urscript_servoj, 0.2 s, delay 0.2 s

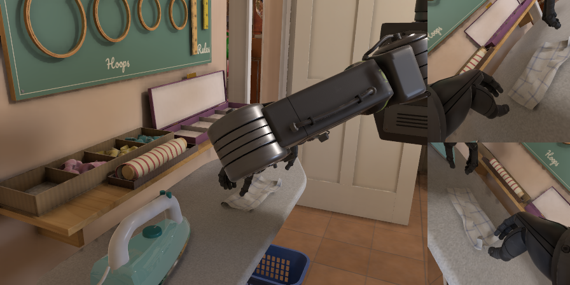R joints 54 60 -96 134 5 -56 74, 397 -130 946, 15 7 -99, 90 40 16, 25, tips 13 20 104, 18 57 105, 3 58 105, -11 58 102, -23 60 92. L joints 65 53 -104 128 6 -54 80, 433 104 953, 19 -9 -98, -89 42 -21, 26, tips 12 -20 104, 18 -59 105, 3 -58 105, -11 -59 102, -23 -61 92. Torso joints 833. Base. Camera 37 911 1366, 48 -82 -30, -87 -50 0
servoj([0.9484, 1.0496, -1.6744, 2.3328, 0.0904, -0.9788, 1.2998]) # right
rq_move(177) # right
set_thumb([0.013, 0.020, 0.104]) # right
set_index([0.018, 0.057, 0.105]) # right
set_middle([0.003, 0.058, 0.105]) # right
set_ring([-0.011, 0.058, 0.102]) # right
set_little([-0.023, 0.060, 0.092]) # right
servoj([1.1355, 0.9327, -1.8126, 2.2360, 0.0987, -0.9497, 1.3931]) # left
rq_move(174) # left
set_thumb([0.012, -0.020, 0.104]) # left
set_index([0.018, -0.059, 0.105]) # left
set_middle([0.003, -0.058, 0.105]) # left
set_ring([-0.011, -0.059, 0.102]) # left
set_little([-0.023, -0.061, 0.092]) # left
set_torso([0.833])
set_base([0.000, 0.000, 0.0000])

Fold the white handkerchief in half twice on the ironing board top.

servoj([0.8811, 0.9194, -1.6895, 2.2813, 0.0035, -1.1701, 1.4485]) # right
rq_move(181) # right
set_thumb([0.013, 0.021, 0.104]) # right
set_middle([0.003, 0.057, 0.105]) # right
set_little([-0.023, 0.059, 0.092]) # right
servoj([1.1363, 0.9330, -1.8123, 2.2373, 0.0996, -0.9504, 1.3928]) # left
set_thumb([0.013, -0.020, 0.104]) # left
set_index([0.018, -0.058, 0.105]) # left
set_middle([0.003, -0.059, 0.105]) # left
set_ring([-0.011, -0.060, 0.102]) # left
